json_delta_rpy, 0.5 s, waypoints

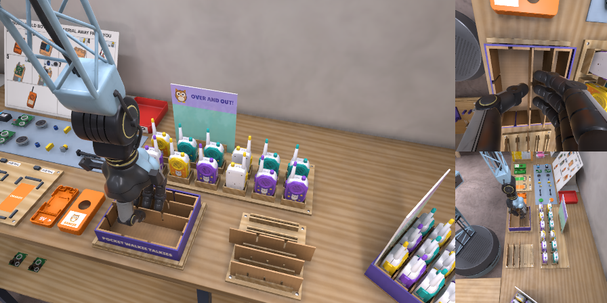R 559 265 62, 11 4 -99, 89 45 11, 8, tips 0 -17 175, 30 14 178, 0 15 178, -30 15 178. Camera 341 -167 650, 57 48 -67, 66 -75 3

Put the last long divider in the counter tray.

{"arm": {"position": {"x": 28.1, "y": -51.6, "z": 36.8}, "rotation": {"roll": -0.5, "pitch": 1.0, "yaw": 0.3}, "grip": 0.07, "thumb": {"thumb_x": 0.0, "thumb_y": -1.5, "thumb_z": 0.6}, "index": {"index_x": 0.0, "index_y": 1.6, "index_z": 0.1}, "middle": {"middle_x": 0.0, "middle_y": 0.4, "middle_z": 0.0}, "ring": {"ring_x": 0.0, "ring_y": 1.0, "ring_z": 0.0}}}
